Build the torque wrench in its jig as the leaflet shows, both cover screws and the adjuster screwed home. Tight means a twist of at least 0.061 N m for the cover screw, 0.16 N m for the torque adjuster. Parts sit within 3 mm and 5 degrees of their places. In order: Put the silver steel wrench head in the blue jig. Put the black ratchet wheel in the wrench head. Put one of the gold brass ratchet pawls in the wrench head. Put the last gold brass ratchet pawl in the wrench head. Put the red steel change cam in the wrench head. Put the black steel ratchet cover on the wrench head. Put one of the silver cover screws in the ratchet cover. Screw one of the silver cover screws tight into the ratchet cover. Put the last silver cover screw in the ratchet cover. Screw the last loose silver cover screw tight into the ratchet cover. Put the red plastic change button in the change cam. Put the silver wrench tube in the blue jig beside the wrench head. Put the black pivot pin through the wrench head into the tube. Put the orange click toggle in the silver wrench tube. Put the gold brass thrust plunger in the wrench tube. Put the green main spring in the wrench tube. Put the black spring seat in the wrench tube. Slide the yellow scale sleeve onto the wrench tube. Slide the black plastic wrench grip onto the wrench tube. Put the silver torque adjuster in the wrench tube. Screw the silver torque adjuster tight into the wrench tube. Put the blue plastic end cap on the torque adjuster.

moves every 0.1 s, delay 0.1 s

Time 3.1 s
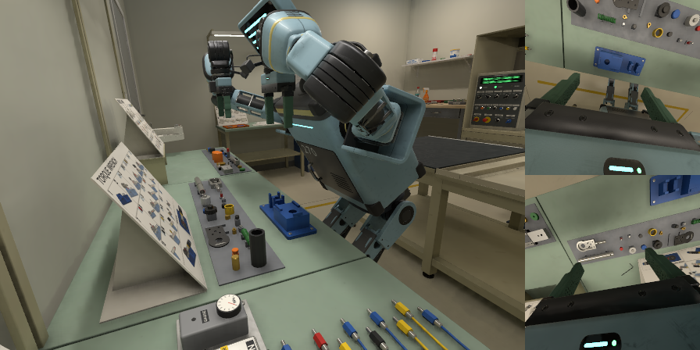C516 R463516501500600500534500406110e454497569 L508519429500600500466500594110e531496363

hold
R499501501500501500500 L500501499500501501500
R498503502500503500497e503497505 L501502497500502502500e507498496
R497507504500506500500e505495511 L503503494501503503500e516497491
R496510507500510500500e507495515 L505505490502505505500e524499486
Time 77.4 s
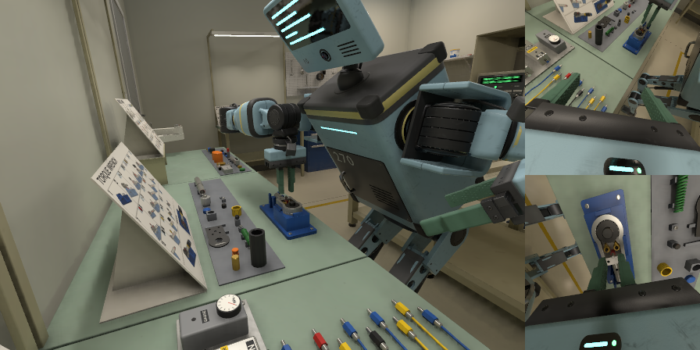C516 R512568437500600500406500466020e470519501 L561544341443558558572500570110e660531340

R485495495
R478494493501499500504
R471497492502499500500
R467500491502500501506
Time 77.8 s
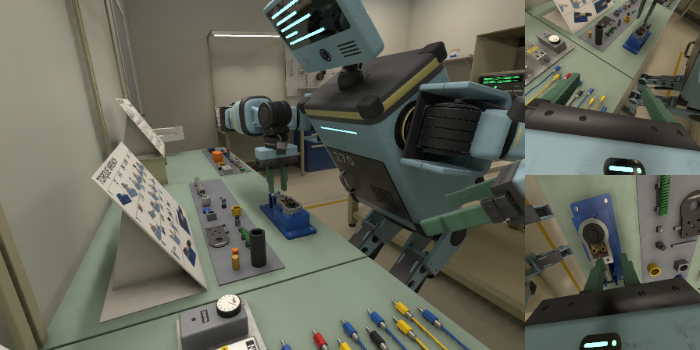C516 R504566434500600502406500465028e470518502 L561544341443558558572500570110e660531340

R465503490502500501500
R465504489502499501507
R466505490502499501500
R467505490502499501506
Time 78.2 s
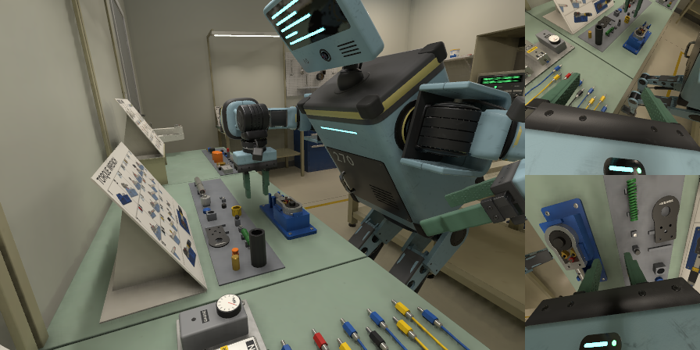C516 R489567429499600505407501464041e470519501 L561544341443558558572500570110e660531340

R466504489502499501500e501497491
R466504489502499501507
R466505489
R466507490501500501503
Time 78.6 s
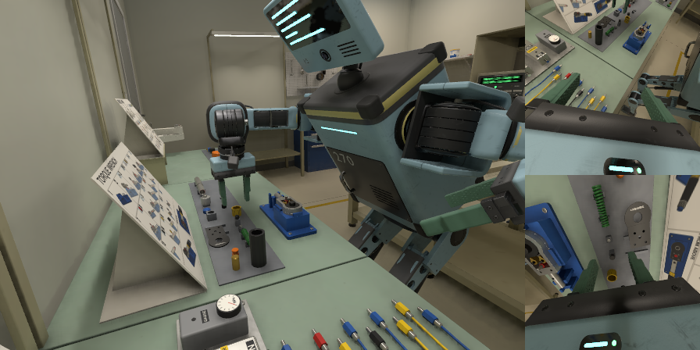C516 R474570424498600508407501463054e470518497 L561544341443558558572500570110e660531340

R467511491502500502500
R472516493502499502500
R482521497502499501500
R491523501
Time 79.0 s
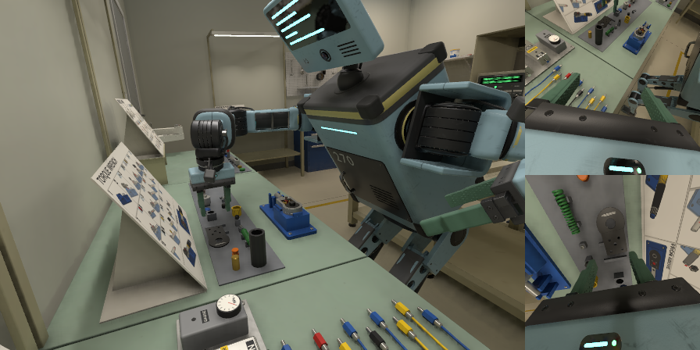C516 R461575420496599511407501462057e471520491 L561544341443558558572500570110e660531340

R498519502501500501500
R499511501
R500506500
R500504500
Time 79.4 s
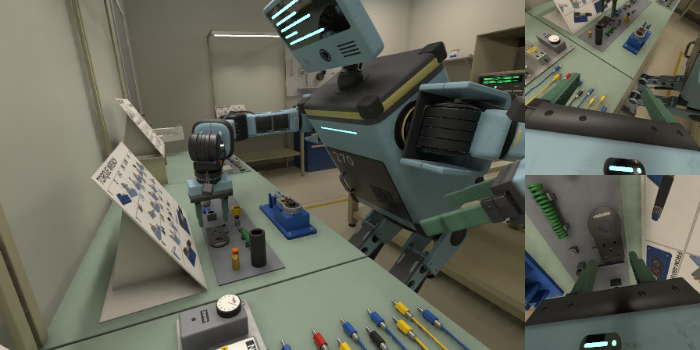C516 R460582420496599513407501462057e472524490 L561544341443558558572500570110e660531340

R500504500
R500504500
R500503500
R500503500
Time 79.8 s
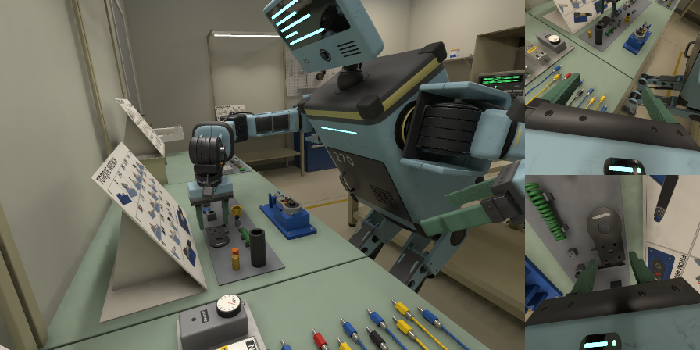C516 R460584420496599513407501462057e472525490 L561544341443558558572500570110e660531340

hold
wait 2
R500500500
R500502500500499500503
R500503500
